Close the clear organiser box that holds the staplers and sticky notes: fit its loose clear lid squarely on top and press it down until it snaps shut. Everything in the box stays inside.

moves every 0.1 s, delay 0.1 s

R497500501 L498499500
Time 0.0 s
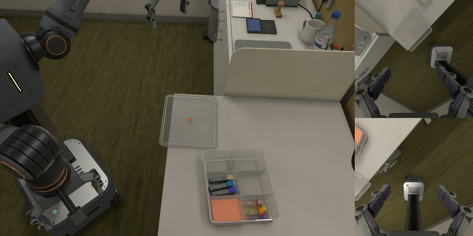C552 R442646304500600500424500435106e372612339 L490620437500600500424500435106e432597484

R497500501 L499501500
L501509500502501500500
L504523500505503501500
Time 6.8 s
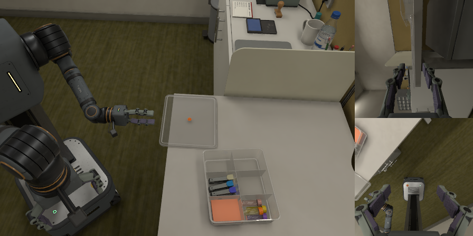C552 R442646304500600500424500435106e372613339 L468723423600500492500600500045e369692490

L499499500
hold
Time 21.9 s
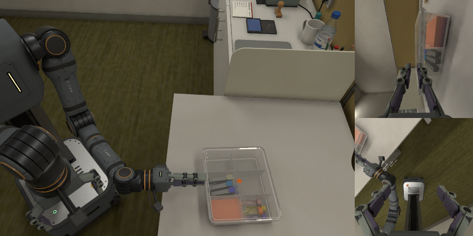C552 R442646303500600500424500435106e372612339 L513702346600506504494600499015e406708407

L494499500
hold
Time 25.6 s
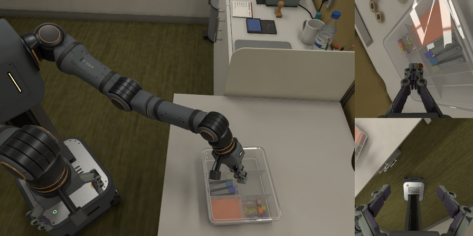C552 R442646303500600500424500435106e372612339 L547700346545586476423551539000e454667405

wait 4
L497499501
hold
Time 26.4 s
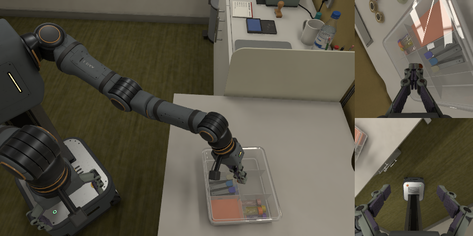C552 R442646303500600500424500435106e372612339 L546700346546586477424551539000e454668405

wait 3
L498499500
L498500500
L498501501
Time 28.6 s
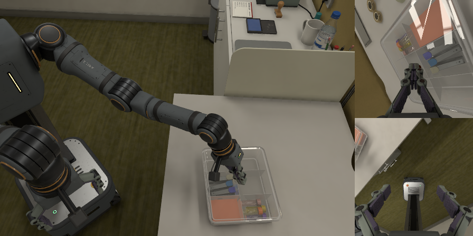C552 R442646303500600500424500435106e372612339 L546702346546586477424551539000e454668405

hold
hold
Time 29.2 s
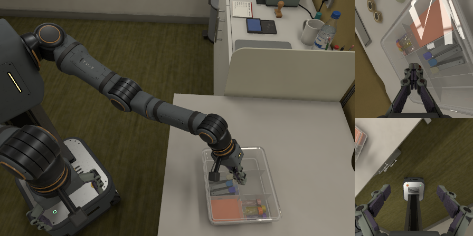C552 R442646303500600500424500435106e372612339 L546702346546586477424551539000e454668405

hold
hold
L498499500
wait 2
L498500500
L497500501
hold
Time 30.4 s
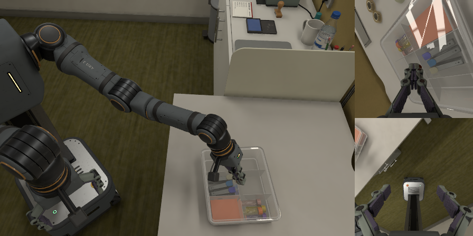C552 R442646303500600500424500435106e372612339 L546703346546586477424551539000e453669405

hold
L497498501
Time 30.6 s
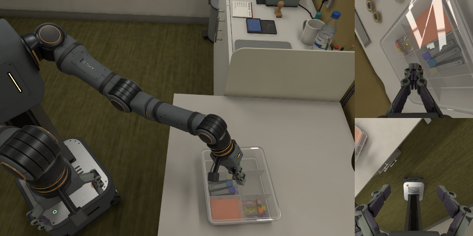C552 R442646303500600500424500435106e372612339 L546703346546586477424551539000e453669405

L497499501
hold
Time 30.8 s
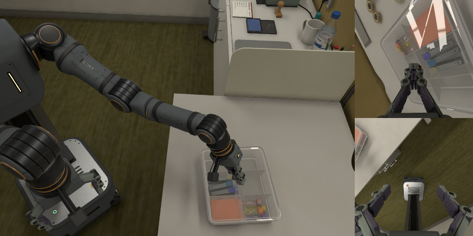C552 R442646303500600500424500435106e372612339 L545703346546586477424551539000e453669405

hold
hold
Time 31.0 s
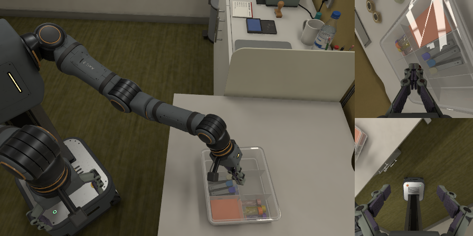C552 R442646303500600500424500435106e372612339 L545703346546586477424551539000e453670405

L498500501
L498502501
L498505501
L498507501
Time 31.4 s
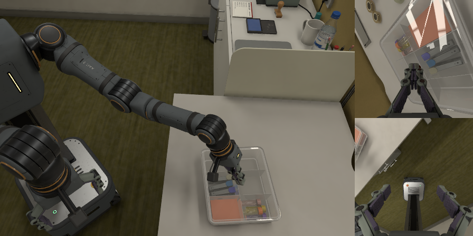C552 R442646303500600500424500435106e372612339 L545703346546586477424551539000e453670405

L499510501
L499512500
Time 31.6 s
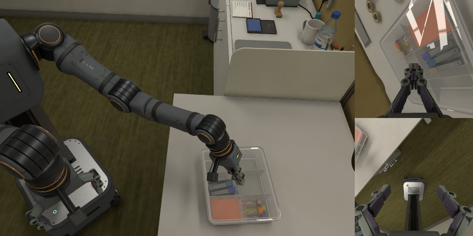C552 R442646304500600500424500435106e372612339 L545703346546585476424552539000e453670405

L499514500
L499515500
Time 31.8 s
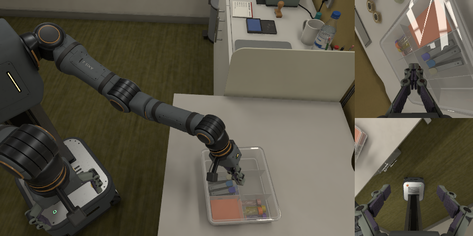C552 R441646304500600500424500435106e372612339 L545703346547585476424553539000e453670405

L499516501
L498516501
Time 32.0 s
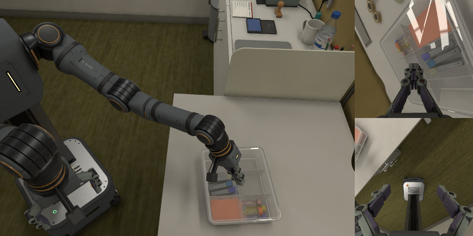C552 R441646304500600500424500435106e372612339 L545704346547585476424553539000e453670405

hold
L499517501
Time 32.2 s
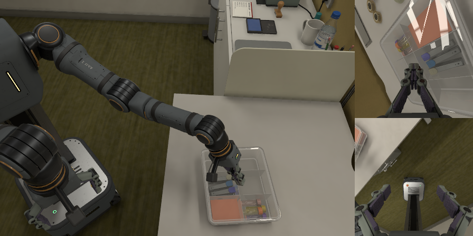C552 R441646304500600500424500435106e372613339 L545704346547585476425553538000e453670405

L499518501
hold
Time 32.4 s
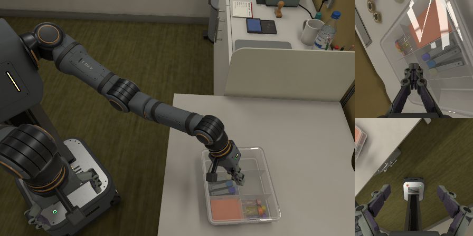C552 R441646304500600500424500435106e372613339 L545704346548585476425553538000e453671406

hold
hold
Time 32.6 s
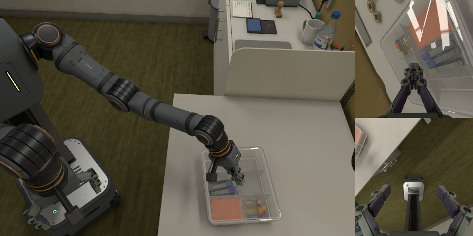C552 R441646304500600500424500435106e372613339 L545704346548584476425554538000e453671405

L499519500
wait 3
L500505500501500501500
L499506501501500502500
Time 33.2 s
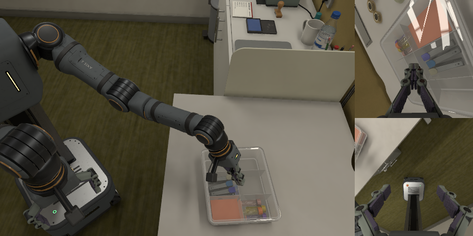C552 R441646304500600500424500435106e372613339 L545704346548584476425554538000e453670405

L498499501
L496489502501500502514
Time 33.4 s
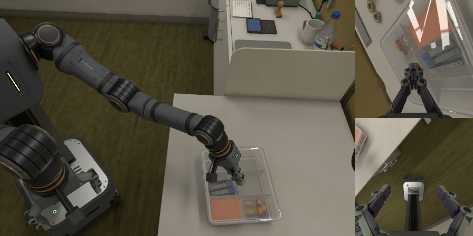C552 R441646304500600500424500435106e372613339 L545704346547585476425553539000e453671405

L494478503501500501513
L491468504500500500536
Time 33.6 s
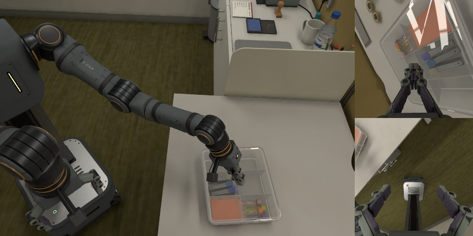C552 R442647303500600500424500435106e372613339 L545703346546585476424552539000e453670405

L487463505
L485465507500500500540
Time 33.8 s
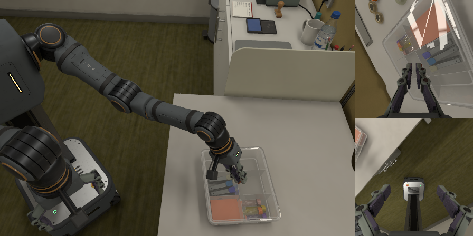C552 R442646303499600500424500435106e372612339 L544699347546586477424552539013e453670406

L483467509500500501540
L480469511500500501540
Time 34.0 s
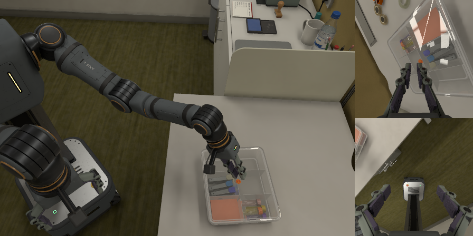C552 R442646304500600500424500435106e372612339 L542692348547585476424552539019e453671406

L475470513500500501540
L471471514500500500540
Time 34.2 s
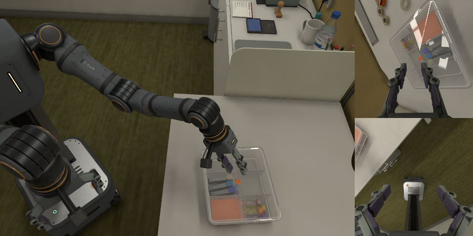C552 R442646303500600500424500435106e372612339 L539687349546586476424552539044e453672407

L470474515501500500540
L471478514501500500534
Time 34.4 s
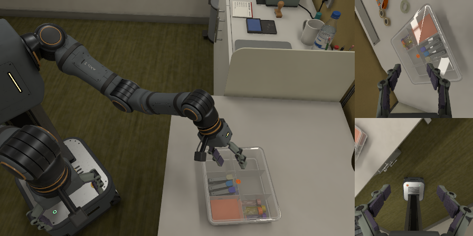C552 R442646304500600500424500435106e372612339 L535682352546585476424552539072e453674409

L476485512
L481490509
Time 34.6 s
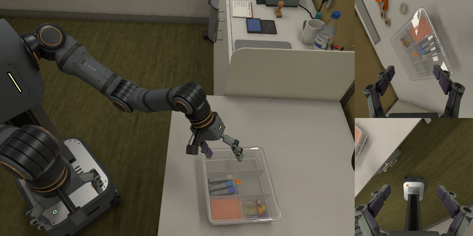C552 R442646304500600500424500435106e372612339 L530678354547585477424552539099e453677411

L488495506500500501500
L494497503
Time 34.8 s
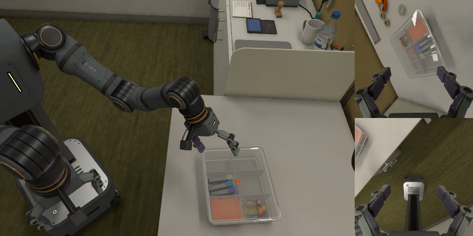C552 R442646304500600500424500435106e372612339 L526677356547585477424552539106e452678412

hold
hold
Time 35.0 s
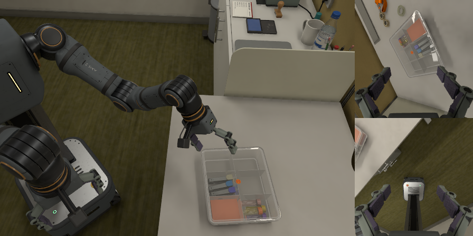C552 R442646303500600500424500435106e372612339 L525676357547585477424552539106e452679413

hold
hold
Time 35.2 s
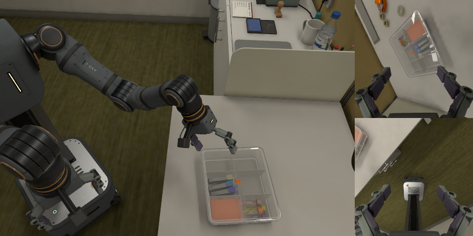C552 R442646303500600500424500435106e372612339 L525676357546586477424552539106e452678413

L499498500
hold
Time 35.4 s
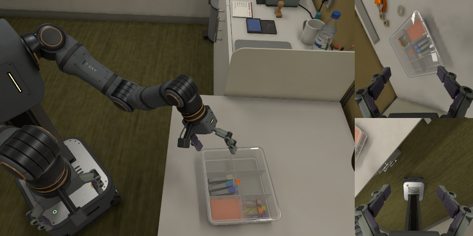C552 R442646303500600500424500435106e372612339 L525676357546586477424552539106e452678413

hold
hold
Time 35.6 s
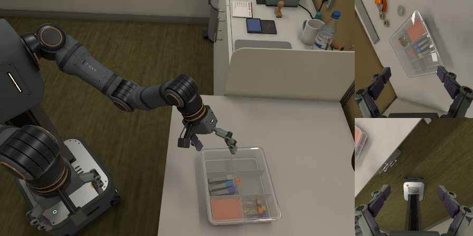C552 R442646303500600500424500435106e372612339 L525676357546586477424552539106e453678413

hold
hold
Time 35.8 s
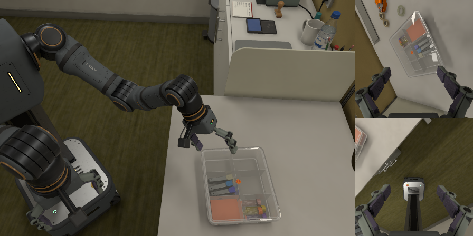C552 R442646303500600500424500435106e372612339 L526676357546586477424552539106e453678413

hold
hold
hold
L499499500
done
